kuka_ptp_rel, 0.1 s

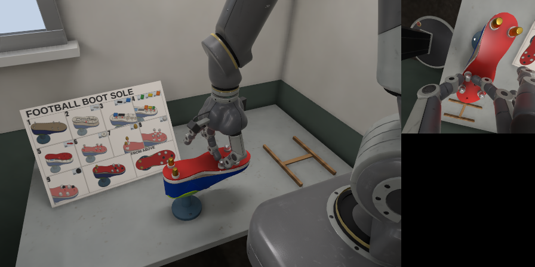R joints -35 11 -20 138 -2 37 -17, 398 98 195, 0 0 -100, 96 29 0, 15, tips 0 -21 176, 30 110 168, 0 18 178, -30 110 168. Torso joints 808. Base. Camera -78 331 656, 76 -28 -59, -36 -93 -2

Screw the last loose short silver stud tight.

PTP_REL {A1 1.85, A2 -0.21, A3 2.03, A4 0.07, A5 -0.79, A6 -0.07, A7 -9.86}
GRIP(14.6)
